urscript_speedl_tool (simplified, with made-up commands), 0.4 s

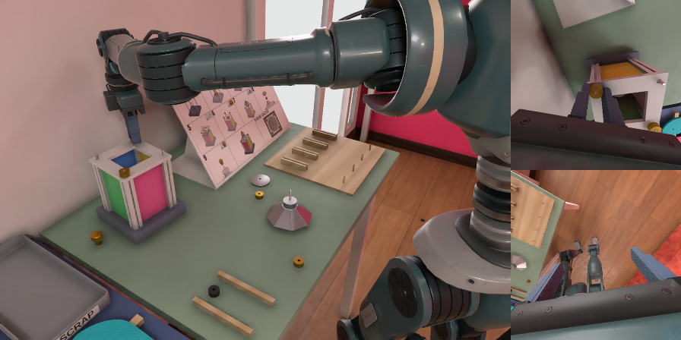R 580 231 910, 0 100 0, 99 0 15, 110. L -282 440 806, 0 100 0, 48 0 -88, 21. Base. Camera 614, 0 55 83, 100 0 0

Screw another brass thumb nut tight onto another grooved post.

right: speedl(in_tool([0.000, 0.000, 0.000, 0.00, 0.00, 0.00]), a=5)
right: rq_move(0)
left: speedl(in_tool([-0.001, 0.000, 0.000, 0.01, 0.00, 0.04]), a=5)
left: rq_move(172)
set_base([0.000, 0.000, 0.000])
